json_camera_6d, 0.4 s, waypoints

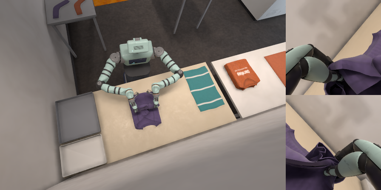R -67 155 1330, 9 63 77, 32 71 -62, 0, tips 13 32 106, 18 44 106, 4 44 108. L 124 116 1349, 3 65 76, -13 -75 65, 0, tips 14 -31 106, 18 -44 106, 3 -38 105. Base. Camera 1430, 3 -34 -94
{"right": {"position": [-0.067, 0.155, 1.330], "rotation": [0.943, -0.303, 0.136, 0.319, 0.714, -0.623], "gripper": 0.000, "thumb": [0.013, 0.032, 0.106], "index": [0.018, 0.044, 0.106], "middle": [0.004, 0.044, 0.108]}, "left": {"position": [0.124, 0.116, 1.349], "rotation": [-0.992, 0.113, -0.063, -0.127, -0.753, 0.646], "gripper": 0.000, "thumb": [0.014, -0.031, 0.106], "index": [0.018, -0.044, 0.106], "middle": [0.003, -0.038, 0.105]}, "base": [0.000, 0.000, 0.000]}

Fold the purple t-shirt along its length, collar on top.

{"right": {"position": [-0.064, 0.174, 1.334], "rotation": [0.943, -0.304, 0.139, 0.331, 0.797, -0.505], "gripper": 0.000, "thumb": [0.018, 0.073, 0.082], "index": [0.015, 0.018, 0.091], "middle": [0.004, 0.027, 0.097]}, "left": {"position": [0.126, 0.134, 1.353], "rotation": [-0.992, 0.111, -0.068, -0.130, -0.838, 0.530], "gripper": 0.000, "thumb": [0.018, -0.073, 0.082], "index": [0.015, -0.017, 0.091], "middle": [0.005, -0.027, 0.098]}, "base": [0.000, 0.000, 0.000]}
